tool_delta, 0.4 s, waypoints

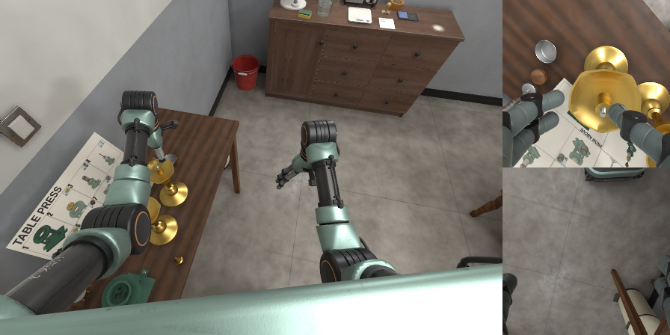R 165 676 377, 0 100 0, -100 0 -10, 126, tips 0 -75 146, 12 74 147, -12 74 147. L -315 646 472, -15 99 8, 45 14 -88, 43, tips 0 29 145, 12 -28 146, -12 -33 147. Base. Camera 1693, 0 84 54, 100 0 0

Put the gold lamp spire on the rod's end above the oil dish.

R501500500 L512496475497500436502t500502500i500498500m500503500
